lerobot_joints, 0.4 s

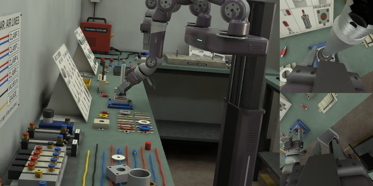R joints 21 10 30 130 0 9 20, 281 -274 272, 0 0 -100, -66 -75 0, 40. L joints -40 63 38 76 0 -41 0, 438 -125 77, 53 -44 -73, -64 -77 0, 62. Torso joints 930. Base. Camera 929 1860 543, -27 -93 -22, -96 26 9
{"right_j1.pos": 21.0, "right_j2.pos": 10.3, "right_j3.pos": 30.2, "right_j4.pos": 130.3, "right_j5.pos": 0.0, "right_j6.pos": 9.3, "right_j7.pos": 20.4, "right_grip.pos": 42, "left_j1.pos": -39.6, "left_j2.pos": 63.2, "left_j3.pos": 38.1, "left_j4.pos": 76.3, "left_j5.pos": 0.1, "left_j6.pos": -40.7, "left_j7.pos": -0.4, "left_grip.pos": 66, "t1.pos": 930.0, "forward.pos": 0.0, "left.pos": 0.0, "turn_left.pos": 0.0}

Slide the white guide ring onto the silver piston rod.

{"right_j1.pos": 20.9, "right_j2.pos": 10.3, "right_j3.pos": 30.1, "right_j4.pos": 130.2, "right_j5.pos": -0.1, "right_j6.pos": 9.4, "right_j7.pos": 20.5, "right_grip.pos": 42, "left_j1.pos": -37.1, "left_j2.pos": 53.2, "left_j3.pos": 46.0, "left_j4.pos": 88.8, "left_j5.pos": 0.4, "left_j6.pos": -51.1, "left_j7.pos": -0.3, "left_grip.pos": 66, "t1.pos": 929.9, "forward.pos": 0.0, "left.pos": -0.1, "turn_left.pos": 0.0}
